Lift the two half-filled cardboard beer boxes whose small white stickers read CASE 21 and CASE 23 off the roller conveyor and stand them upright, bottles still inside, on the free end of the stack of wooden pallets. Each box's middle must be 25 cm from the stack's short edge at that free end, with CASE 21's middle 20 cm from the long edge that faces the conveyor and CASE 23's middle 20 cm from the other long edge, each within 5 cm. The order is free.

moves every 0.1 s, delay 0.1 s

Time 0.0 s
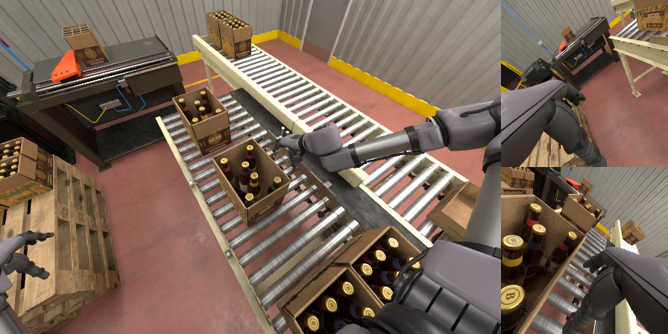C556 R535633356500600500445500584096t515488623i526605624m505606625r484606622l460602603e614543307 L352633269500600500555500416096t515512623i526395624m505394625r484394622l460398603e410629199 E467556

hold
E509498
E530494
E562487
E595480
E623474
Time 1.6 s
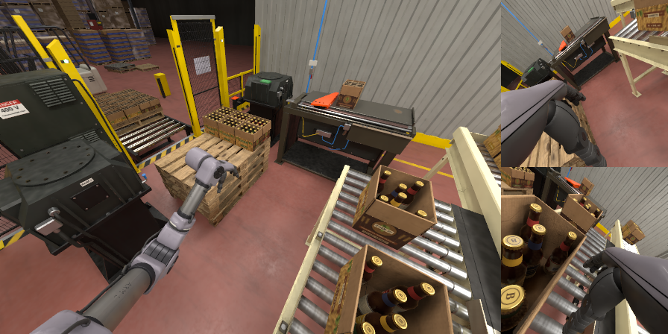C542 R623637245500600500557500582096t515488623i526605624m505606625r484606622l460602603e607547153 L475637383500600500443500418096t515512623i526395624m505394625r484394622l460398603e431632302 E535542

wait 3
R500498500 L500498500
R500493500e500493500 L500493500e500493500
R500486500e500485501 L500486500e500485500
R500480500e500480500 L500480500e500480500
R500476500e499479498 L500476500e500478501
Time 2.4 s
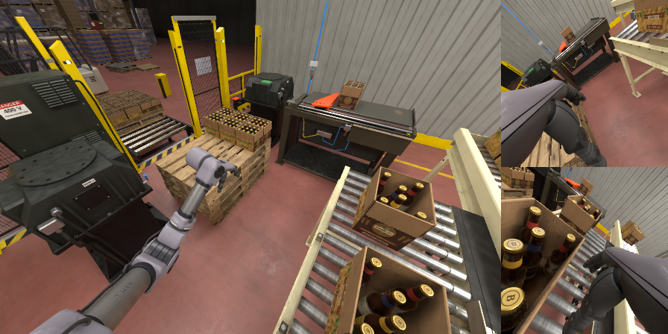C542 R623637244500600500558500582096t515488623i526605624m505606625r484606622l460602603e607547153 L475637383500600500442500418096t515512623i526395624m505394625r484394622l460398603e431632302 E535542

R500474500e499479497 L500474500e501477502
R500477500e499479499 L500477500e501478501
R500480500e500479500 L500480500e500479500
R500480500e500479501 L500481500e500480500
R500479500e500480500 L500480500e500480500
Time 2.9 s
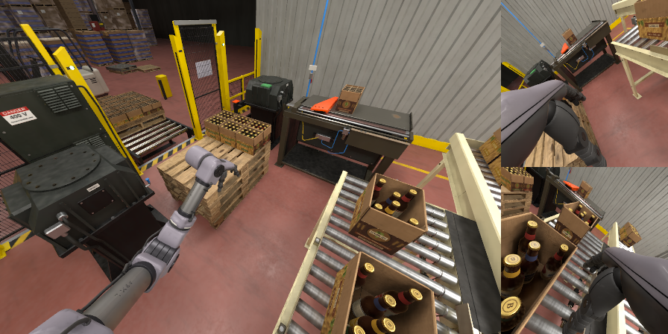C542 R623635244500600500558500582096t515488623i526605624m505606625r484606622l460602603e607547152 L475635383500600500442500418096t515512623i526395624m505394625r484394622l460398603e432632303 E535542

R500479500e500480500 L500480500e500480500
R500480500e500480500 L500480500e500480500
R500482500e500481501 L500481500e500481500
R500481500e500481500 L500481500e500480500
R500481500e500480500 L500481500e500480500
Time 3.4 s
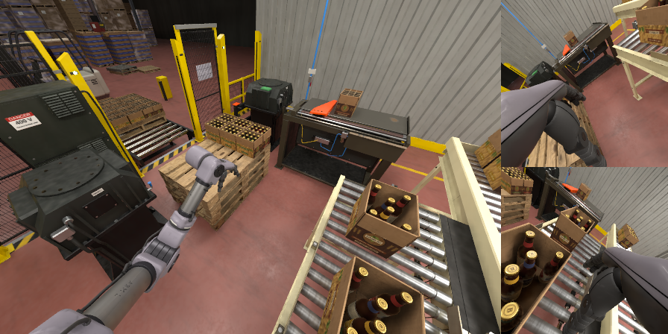C542 R623635244500600500558500582096t515488623i526605624m505606625r484606622l460602603e607547152 L475635383500600500442500418096t515512623i526395624m505394625r484394622l460398603e432632303 E535542

R500480500e500480500 L500480500e500480500
R500482500e500480501 L500482500e500481499
R500486500e501481503 L500486500e499482498
R500493500 L500493500
L500498500
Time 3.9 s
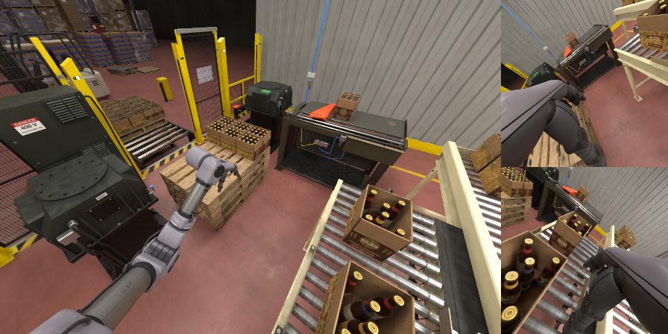C542 R623636244500600500558500582096t515488623i526605624m505606625r484606622l460602603e607547152 L475636383500600500442500418096t515512623i526395624m505394625r484394622l460398603e431632303 E535542

hold
R500499500
hold
hold
E490507
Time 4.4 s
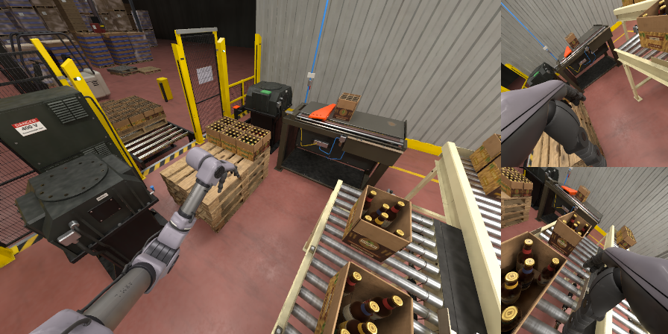C542 R623637244500600500558500582096t515488623i526605624m505606625r484606622l460602603e607547153 L475637383500600500442500418096t515512623i526395624m505394625r484394622l460398603e431632302 E535542

E465526
E432552
E405573
E392582
E401576
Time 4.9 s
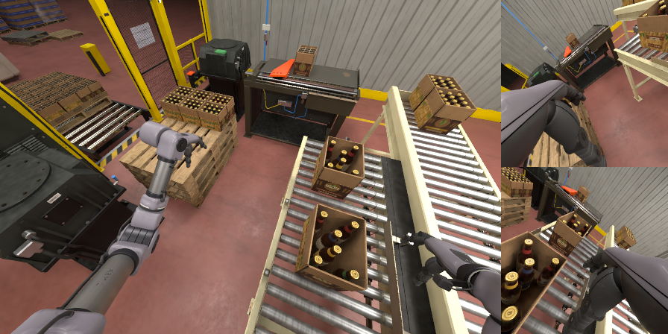C555 R614633284500600500531500595096t515488623i526605624m505606625r484606622l460602603e626543191 L432633372500600500469500405096t515512623i526395624m505394625r484394622l460398603e414629283 E518555

E428555
hold
hold
hold
hold
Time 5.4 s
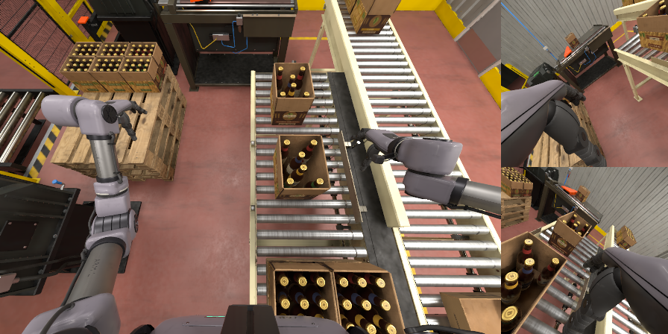C569 R594630321500600500500500600096t515488623i526605624m505606625r484606622l460602603e634541236 L394631349500600500500500400096t515512623i526395624m505394625r484394622l460398603e404626258 E500569

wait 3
B500497500
B499488500
B498474500
B498462500
B497451500
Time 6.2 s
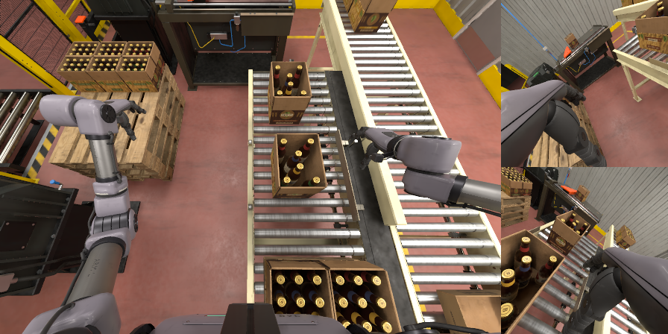C569 R594630321500600500500500600096t515488623i526605624m505606625r484606622l460602603e634541237 L393630349500600500500500400096t515512623i526395624m505394625r484394622l460398603e404626258 E500569

B496444500
B496439500
B496437500
B496441500
B497447500
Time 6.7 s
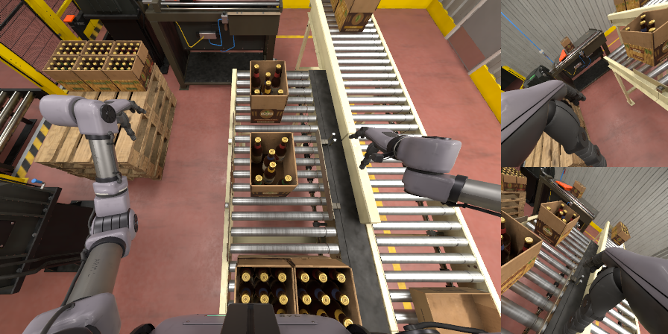C569 R594630321500600500500500600096t515488623i526605624m505606625r484606622l460602603e634541237 L394631349500600500500500400096t515512623i526395624m505394625r484394622l460398603e404626258 E500569

B497454500
B498465500
B499478500
B499490500
hold
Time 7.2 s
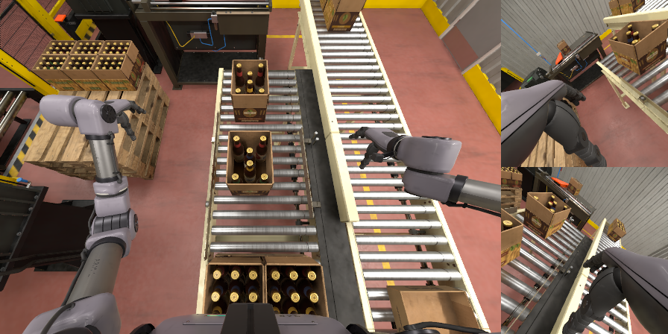C569 R594630321500600500500500600096t515488623i526605624m505606625r484606622l460602603e634541237 L394631349500600500500500400096t515512623i526395624m505394625r484394622l460398603e404626258 E500569

hold
hold
hold
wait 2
L499500501501499500500
L498501503503497500500
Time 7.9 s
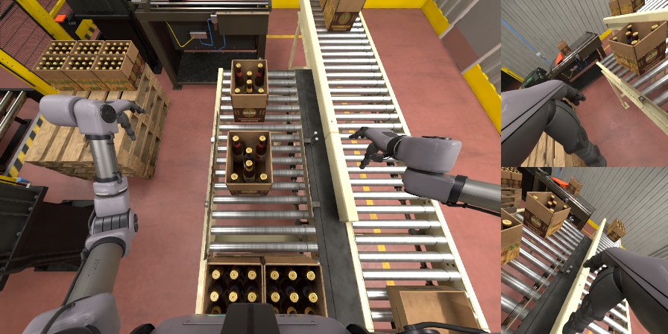C569 R594630321500600500500500600096t515488623i526605624m505606625r484606622l460602603e634541237 L394631349500600500500500400096t515512623i526395624m505394625r484394622l460398603e404626258 E500569

L497502505504495501500
L495503507506493501500
L494503508509492501500
L492503509511490502500
L492501510513489502500
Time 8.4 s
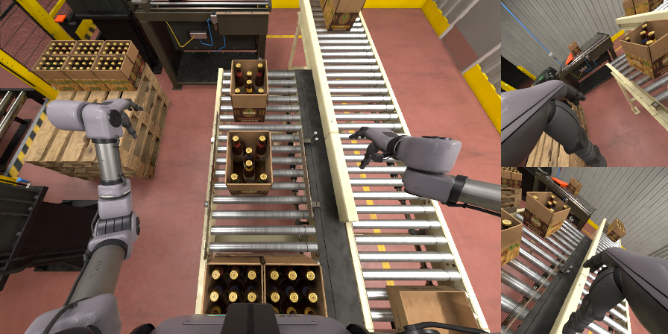C569 R594630321500600500500500600096t515488623i526605624m505606625r484606622l460602603e634541237 L391631352498600510510510401096t515512623i526395624m505394625r484394622l460398603e405629256 E500569

L491500509515489502500
L491498508517490503500
L493496508519491504500
L496491507522492505500
L499484505523494507500
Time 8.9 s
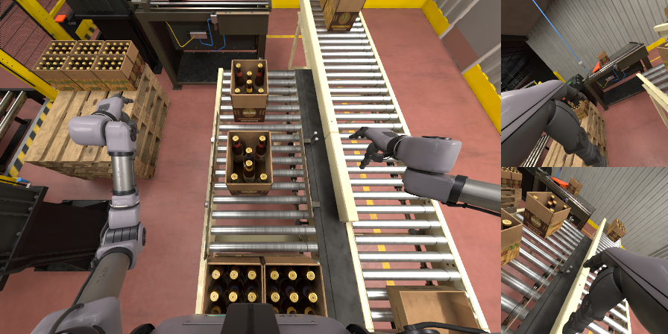C569 R594630321500600500500500600096t515488623i526605624m505606625r484606622l460602603e634541237 L386630359489592538528539412096t515512623i526395624m505394625r484394622l460398603e408635249 E500569

L502472506525498511500
L508459508526501515500
L516451507526504519500
L527450505526508523500
L538454502524512525500
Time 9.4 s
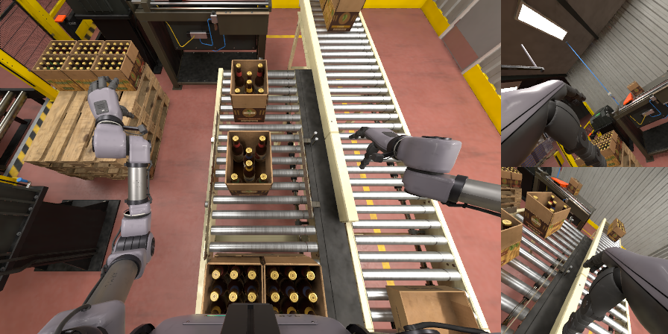C569 R594630321500600500500500600096t515488623i526605624m505606625r484606622l460602603e634541237 L389611364470561574515579441096t515512623i526395624m505394625r484394622l460398603e413640243 E500569

L550461499520515526500
L560471496517518526500e510504498
L570483494513521528500
L575498492508523529500
L575512490504524528500
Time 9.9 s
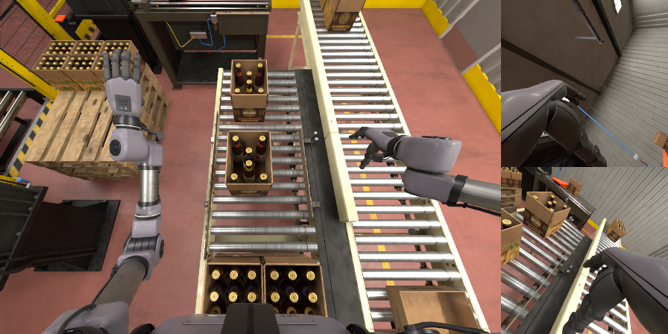C569 R594630321500600500500500600096t515488623i526605624m505606625r484606622l460602603e634541237 L418591363477516596459588476096t515512623i526394624m505394625r484394622l460398603e419643242 E500569

L576525488499525528500
L572533486494526526500
L565535484490526522500
L557536483486524520500
L548538483483520518500
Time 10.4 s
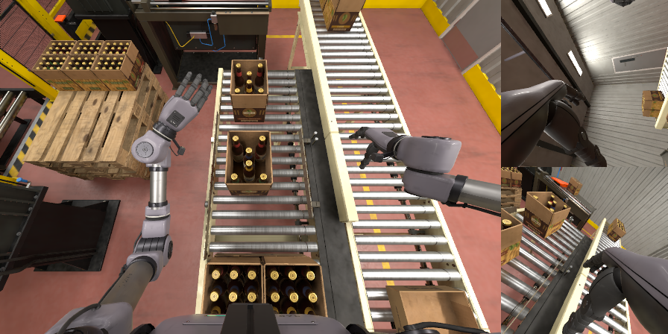C569 R594630321500600500500500600096t515488623i526605624m505606625r484606622l460602603e634541237 L459605356514518597418557501096t515512623i526394624m505394625r484394622l460398603e426645241 E500569

L538542482479517518500
L527542482478513517500
L516539484478509517500
L509537484478505516500
L504533484479502515500
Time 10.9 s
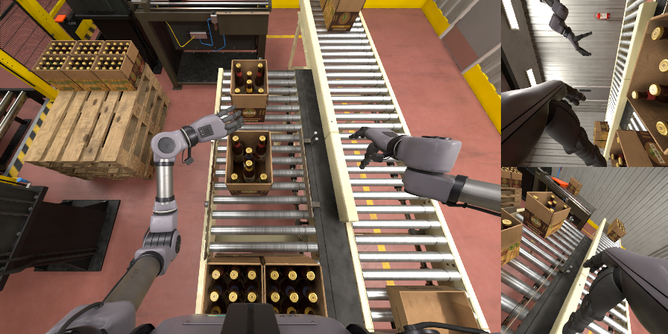C569 R594630321500600500500500600096t515488623i526605624m505606625r484606622l460602603e634541237 L478629346526558577405529510096t515512623i526395624m505394625r484394622l460398603e431644246 E500569

L500528485481501513500
L497524487483500511500
L495520489484498510500
L495514490487497508500
L495510492490498507500
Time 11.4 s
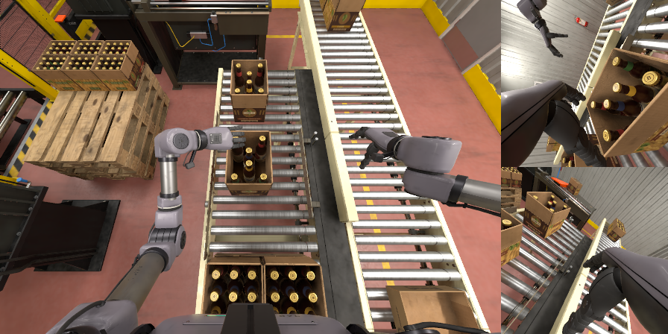C569 R594630321500600500500500600096t515488623i526605624m505606625r484606622l460602603e634541237 L477645337508585552400508503096t515512623i526395624m505394625r484394622l460398603e435643249 E500569

L496507494493499505500
L498504497496499503500
hold
hold
L500500500
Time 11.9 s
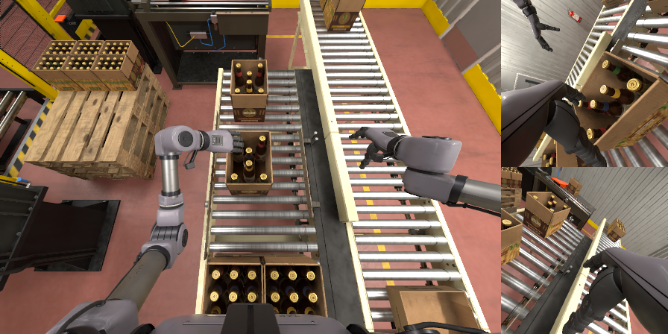C569 R594630321500600500500500600096t515488623i526605624m505606625r484606622l460602603e634541237 L475649334500591542400500500096t515512623i526395624m505394625r484394622l460398603e436642250 E500569

R500499501
R499497502502499501500
R497493505505497502500
R495490508507495504500
R494486511510494505500
R492481511512493506500
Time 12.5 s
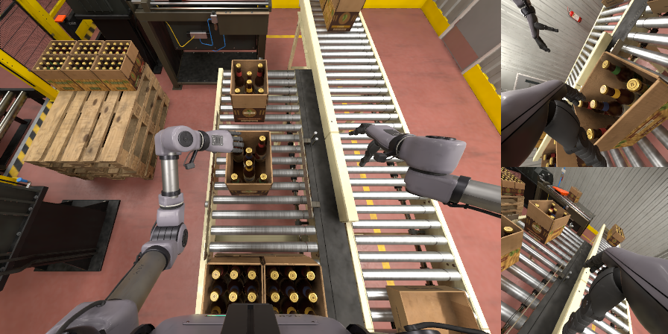C569 R593627324497600506496494600096t515488623i526605624m505606625r484606622l460602603e635543234 L475649334500591542400500500096t515512623i526395624m505394625r484394622l460398603e436642250 E500569

R491477511514491506500
R490474511517489506500
R489473508519488506500
R488471504520486506500
R488472500520485504500
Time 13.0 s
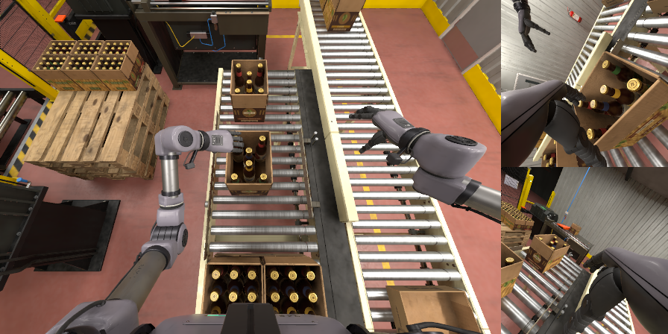C569 R587614330483593532480465591096t515488623i526605624m505606625r484606622l460602603e640555225 L475649334500591542400500500096t515512623i526395624m505394625r484394622l460398603e436642250 E500569

R486474496521484502500e503545480
R485478492522483500500
R484484488521482498500
R482491486520482496500e491557487
R481500485519483494500e486563492
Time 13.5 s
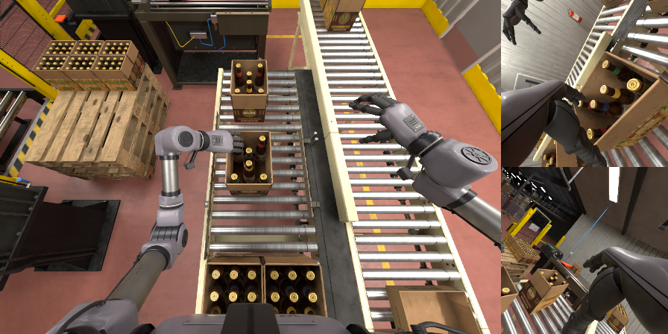C569 R579601329468575557456434562096t515488623i526605624m505606625r484606622l460602603e641578215 L475650334500591542400500500096t515512623i526395624m505394625r484394622l460398603e436643250 E500569

R480511486516484491500
R478517489514485489500
R476525492511486487500
R474532496509488485500
R473537501506489484500
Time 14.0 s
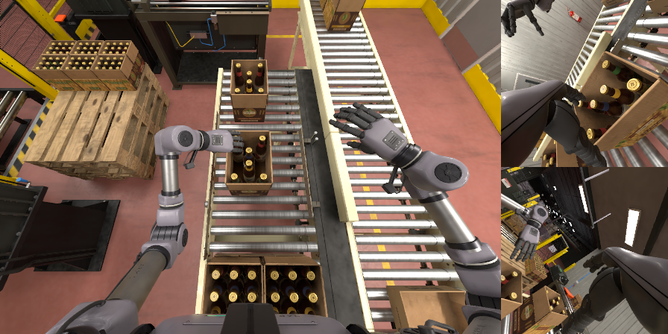C569 R567606323462563568431432524096t515488623i526605624m505606625r484606622l460602603e630610214 L475649334500591542400500500096t515512623i526395624m505394625r484394622l460398603e436642250 E500569

R472539505503490484500
R471540508501492483500
R471539510498493483500
R471536512496494484500
R471532513495495485500
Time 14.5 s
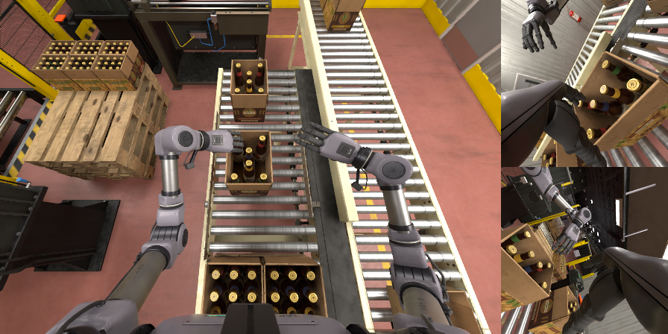C569 R551628326471570566410456507096t515488623i526605624m505606625r484606622l460602603e607634225 L475649334500591542400500500096t515512623i526395624m505394625r484394622l460398603e436642250 E500569

R472529513494496486500
R472525512493496487500
R473520510492496488500
R476516508492497489500
R478512506493498490500
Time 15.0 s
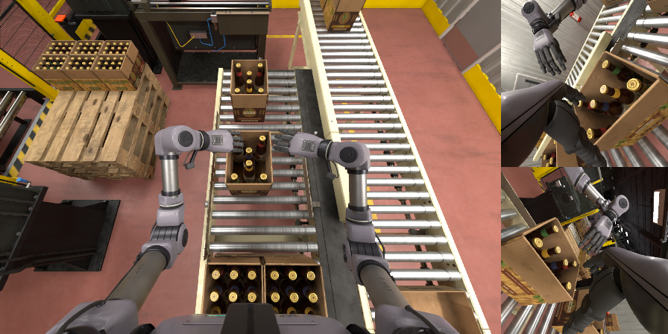C569 R536643332486582555402481502096t515488623i526605624m505606625r484606622l460602603e582643240 L475649334500591543400500500096t515512623i526395624m505394625r484394622l460398603e436642250 E500569

R480509504494498492500
R482505503494499493500
R485503502495499494500
R488502501496499496500
R492501500497499497500
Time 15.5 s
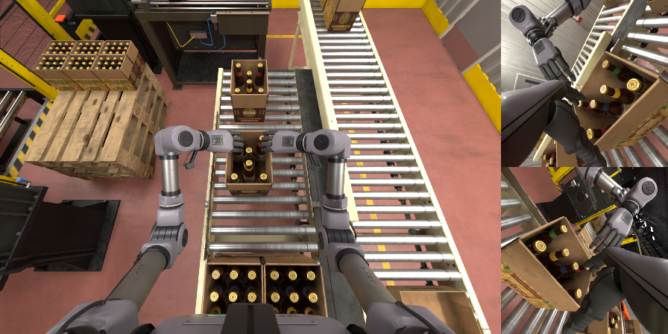C569 R526648334498589545400497501096t515488623i526605624m505606625r484606622l460602603e566643248 L475649334500591543400500500096t515512623i526395624m505394625r484394622l460398603e436642250 E500569

R496500501498500498500
hold
hold
R500500499
hold
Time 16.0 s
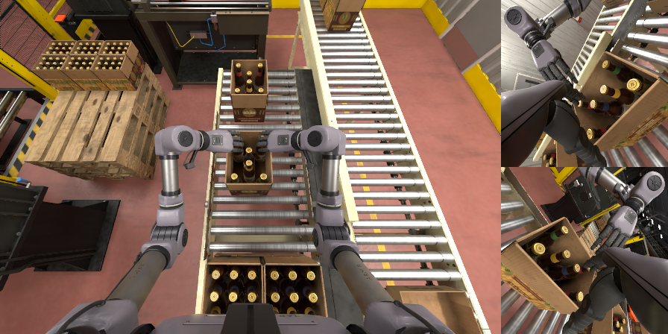C569 R524649334500591542400500500096t515488623i526605624m505606625r484606622l460602603e563642250 L475649334500591542400500500096t515512623i526395624m505394625r484394622l460398603e436642250 E500569

hold
hold
R500502500t500503501i500497501m500497500r500497500l500498501 L500502500t500497501i500503501m500503500r500503500l500502501
R499504500t500506501i499494501m500493500r501493500l501495502 L499504500t500494501i499506501m500507500r501507500l501505502
R498509499t500509501i499491501m500490500r501491500l501493503 L498510499t500491501i499509501m500510500r501509500l501507503
R498515498t500510500i499490500m500489500r501490500l501494503 L497515499t500490500i499510500m500511500r501510500l501506503
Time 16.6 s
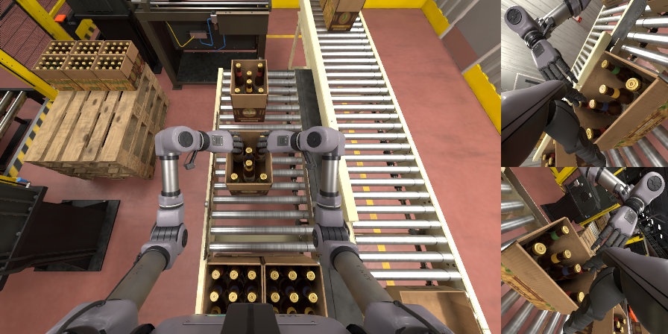C569 R524650334500591542400500500093t515492624i525600626m505601625r484601622l461598605e562643250 L475650334500591542400500500093t515508624i525400626m505399625r484399622l461402605e436643250 E500569

R498521498t500510500i499490500m500489500r501490500l501495503 L497521499t500490500i499510500m500511500r501510500l501505503
R498523499t500511500i499490500m500490500r501489500l501493503 L498523499t500489500i499510500m500511500r501511500l501507503
R498525499t500511500i499490500m500490500r501489500l502493502 L498524498t500489500i499510500m500511500r501511500l502507502
R498527499t500505500i500499500m500499500r500494500l502492501 L498525499t500495500i500501500m500501500r501506500l502508501
R498527499500499500500t500516499i500494500m500496500r500495500l502492500 L499527499t500483499i500507500m500504500r500505500l502508500
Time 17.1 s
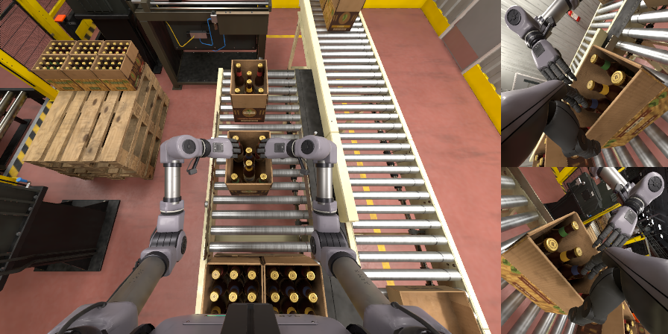C569 R523662333500591542400500500061t515509624i524584626m505585625r486585622l463588609e561645245 L473662333500591542400500500061t515491624i524416626m505416625r486415622l463412609e435645245 E500569

R499527499t500501500i500498500r500499500l500498500 L499527499t500499500i500502500r500501500l500502500
R500527499t500502500i500496500m500495500r500497500l500498500 L499526500500499500500t500498500i500504500m500505500r500503500l500502500
R500524500t500504500i500497500m500498500l500498500 L499523500t500495500i500504500l500502500
R500515501t501518497i499491499m500496499 L500515500500500500500t500501500i500501500
R500507500t500499500i500499500m500499500 L500508500
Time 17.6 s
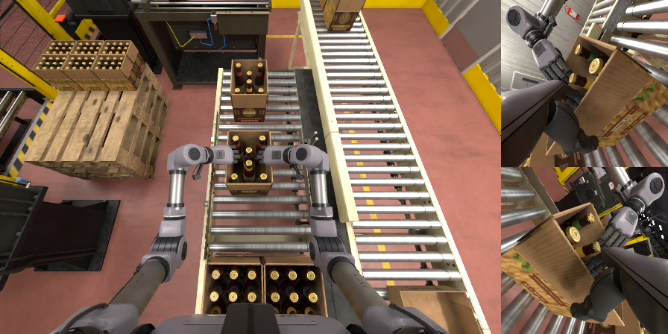C569 R522676333500591542400500499049t515517624i523580626m505582625r486581622l465581609e560647241 L473676333500591542400500499048t515483624i523420626m505419625r486419622l465419609e436647241 E500569

hold
hold
hold
hold
Rt500501500i500498500m500498500r500498500l501497500 Lt500499500i500502500m500502500r500502500l501503500
Rt500505500i500495500m500495500r500495500l501494500 Lt500495500i500505500m500505500r500505500l501506500
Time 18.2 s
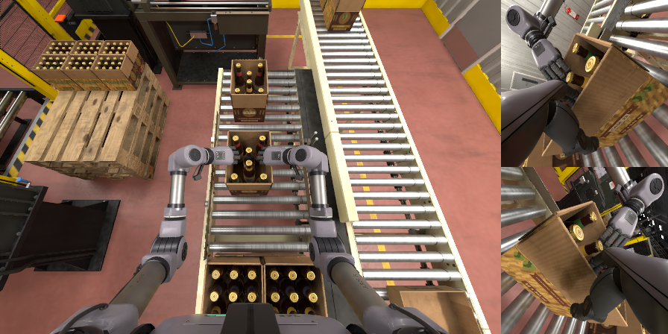C569 R522677333500591542400500499051t515514624i523580626m505581625r486580622l465580609e560647240 L473677333500591542400500500052t515487624i524420626m505419625r486419622l465420609e436647240 E500569

Ri500495500m500495500 Lm500505500
Rt500504500i499494500m500495500r500495500l501495500 Lt500496500i499506500m500505500r500505500l501505500
Rt500504500i499494500m500495500r500495500l501495500 Lt500496500i499506500m500505500r500505500l501505500
Ri499494500m500495500r500495500l501495500 Lt500496500i499506500m500505500r500505500l501505500
Rt500504500i499494500m500495500r500495500l501495500 Lt500496500i499506500m500505500r500505500l501505500
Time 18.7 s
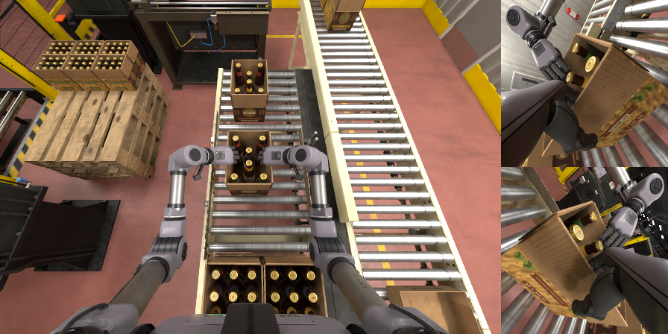C569 R522677333500591542400500499037t515520624i523571626m505573625r487573622l467572609e560647240 L473677333500591542400500500038t515481624i523428626m505427625r487427622l467428609e436647240 E500569

Rt500504500i499493500m500495500r500495500l501495500 Lt500496500i499506500m500505500r500505500l501505500
Rt500504500i499493500m500495500r500495500l501495500 Lt500496500i499507500m500505500r500505500l501505500
Rt500504500i499493499m500495500r500495500l501495500 Lt500496500i499507500m500505500r500505500l501505500
Rt500504500i499493499m500495500r500495500l501496500 Lt500496500i499507500m500505500r500505500l501504500
Rt500504500i499494500m500495500r500495500l501496500 Lt500496500i499507499m500505500r500505500l501504500
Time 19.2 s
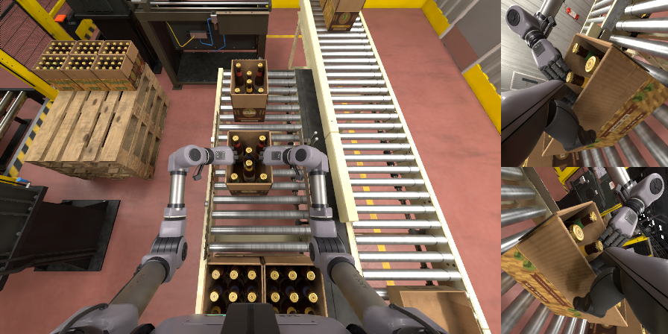C569 R522677333500591542400500499022t515525624i522561625m505565625r488565622l468564609e560647240 L473677333500591542400500500023t515475624i522438626m505435625r488435622l468436609e436647240 E500569

Rt500505500m500495500r500495500l501496500 Lt500495500i499507499m500505500r500505500l501504500
Rt500505500i500495500m500495500r500495500l501496500 Lt500495500i500502499m500505500r500505500l501504500
Rt500505500i499494500m500495500r500495500l501496500 Lt500495500m500505500r500505500l501504500
Rt500505500i500497500m500495500r500494500l501495500 Lt500495500m500505500r500505500l501505500
Rt500505500i500499499m500495500r500494500l501495500 Lt500495500i500501500m500501500r500501500l501505500
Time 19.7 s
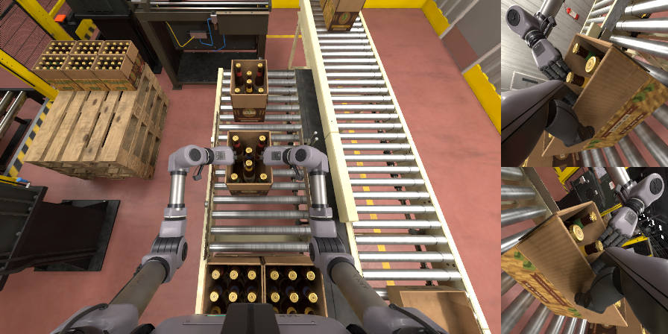C569 R522677333500591542400500499009t515532624i521555627m505557625r488558622l470558609e560647240 L473677333500591542400500500012t515468624i521441625m505441626r488442622l470442609e436647240 E500569

Rt500505500m500495500r501494500l501495500 Lt500495500m500500499l500499500
Rt500501500i500496499m500499500r500499499l501496500 Lt500495500l500499500
Rt501514495i499488496m500496497r500496498l501495500 Lt500495500
Rt503527487i498482492m500493495r500494498l500498499 Lt500495500
Rt505536480i498477489m500490494r500494498l500496499 Lt500498500i500502500r500502499l500501500
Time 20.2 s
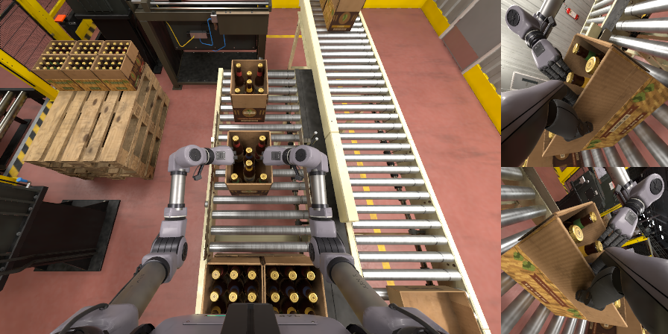C569 R522677333500591542400500499002t515537624i521553626m505554625r489554622l471553610e560647240 L473677333500591542400500500005t515461625i521441626m505441626r488441622l470442610e436647240 E500569

Rt505535481l500496499 Lt501487495i499509497m500505498r500504499l500502499
Rr501493497l500497499 Lt503473486i499517493m500509496r500505498l500503499
Rl500496499 Lt505465479i498522490m500512495r501506497l500504499
Rl500496499 Lt505466480i498521490m500511495r501507497l500502499
Li498521490m500511495r500506498l500502499
hold
Rl500496499 Ll500501500
Rl499496499
R501499500l499495499 L500499500
R501498500m500491496l499495498 L500497500
R501496500l499495498 L500496500
R501494500l499495498 L500494500t506467481l500502499
R501492501l499496499 L500491500
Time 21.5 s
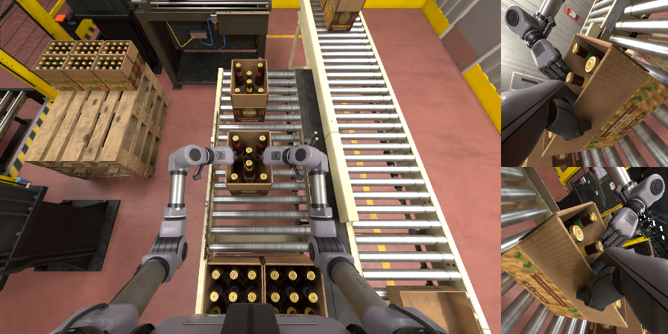C569 R522677333500591542400500499000t515538624i521553626m505553625r489553622l471552610e560647240 L473677333500591542400500500000t515458623i521443625m505442625r488442622l470442609e436647240 E500569

R501489501l499497499 L500488501
R501487502l499496499 L500486502l499501500
R501485504 L499484504t505466480
R501484505 L499484504
R501484505 L500480503
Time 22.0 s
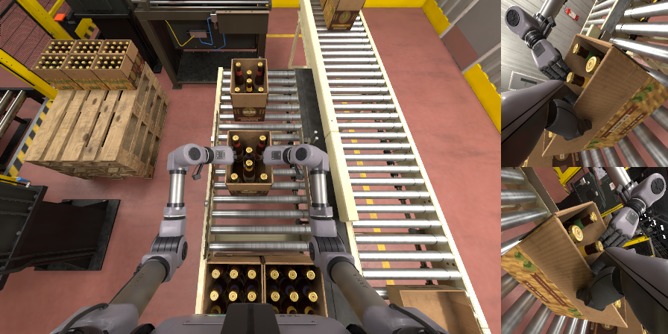C569 R522675332500591541400500499000t515538624i521553626m505553625r489553622l471552610e560647241 L473675332500591541400500500000t515457623i521443625m505442625r488442622l470442609e436646241 E500569

R501481503 L500482503
R500483503 L499486504
L499490503
hold
hold
